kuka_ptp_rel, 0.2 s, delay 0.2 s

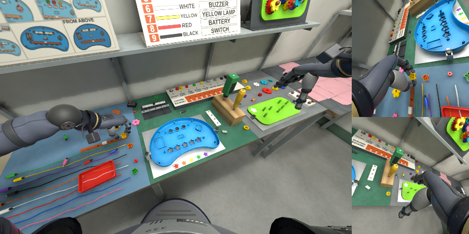R joints 4 108 10 116 94 -62 33, 468 -392 267, 0 0 -100, 100 0 0, 96, tips 15 -12 123, 21 106 124, 4 106 125, -13 107 122, -28 104 102. L joints 66 79 -75 132 72 -51 15, 421 231 83, 0 0 -100, -75 66 0, 18, tips 15 -29 125, 24 -62 126, 6 -62 125, -10 -42 61, -21 -40 55. Torso joints 605. Base. Head 0 49. Camera 128 0 534, 66 0 -75, 0 -100 0

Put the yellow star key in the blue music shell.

R: PTP_REL {A1 -0.11, A2 0.00, A3 0.02, A4 -0.09, A5 0.02, A6 0.06, A7 -0.07}
L: PTP_REL {A1 0.54, A2 -8.65, A3 -0.15, A4 0.28, A5 -4.65, A6 -4.72, A7 6.17}
L: GRIP(2.9)
